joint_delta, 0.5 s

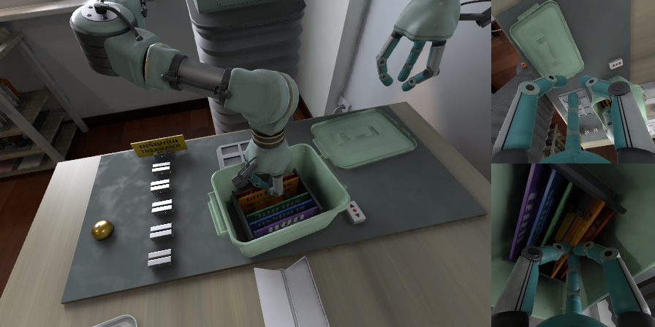R joints 84 18 -100 80 -122 91 28, 557 -76 88, 2 0 -100, -99 -13 -2, 3, tips 0 -13 146, 7 5 144, -6 5 144. L joints 86 42 -72 103 -139 133 18, 495 222 261, 0 0 -100, 99 12 0, 23, tips 0 20 146, 17 -10 146, -17 -10 146. Torso joints 362. Base. Camera 863 -173 554, -64 10 -76, 24 97 -7

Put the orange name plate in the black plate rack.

R500500500500500501500509t500497500i505503501m494503501 Lt500500499i500500500m500500500 B500500500
